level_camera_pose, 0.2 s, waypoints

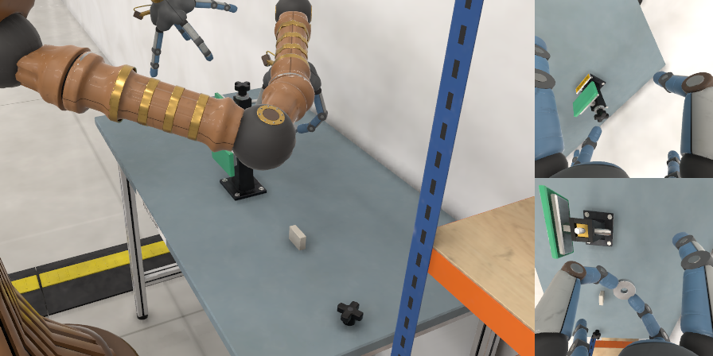R 69 638 1280, 2 100 0, 97 -2 -22, 32, tips 0 -26 162, 116 0 177, 0 25 162, -129 0 171. L -190 558 1657, 46 84 30, -47 -6 88, 141, tips 0 81 179, 146 0 157, 0 -80 179, -146 0 157. Base. Camera 826, 1 52 86, 100 -2 0
R517659570502600500597498478032t500500500i500500500m500500500r500500500 L452639664546584530453494588141t500500500i500500500m500500500r500500500 B500500500

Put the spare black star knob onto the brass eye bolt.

R497654577500600500600500497017t500511493m500484490r499500499 Lt500499500i501500500
